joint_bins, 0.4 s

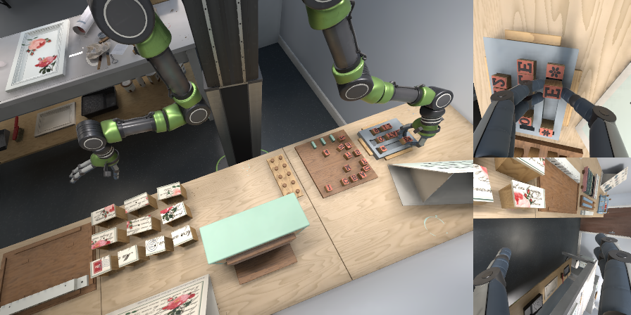R joints 70 -15 125 0 -100 0, 218 -594 1083, 26 -72 -65, 22 -61 76, 126, tips 0 -75 146, 12 74 147, -12 74 147. L joints 81 23 55 33 -67 102, 206 741 905, -12 0 -99, 97 22 -12, 23, tips 0 21 145, 12 -19 147, -12 -20 146. Torso joints 828. Base. Camera 611 -22 1799, -46 -2 -89, 15 98 -10

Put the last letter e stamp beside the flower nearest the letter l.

128 128 128 128 128 128 255 128 128 128 128 128 128 128 128 128 127 130 124 128 130 128 17 128 128 128 128 128 128 128 128 128 128 128 128 128
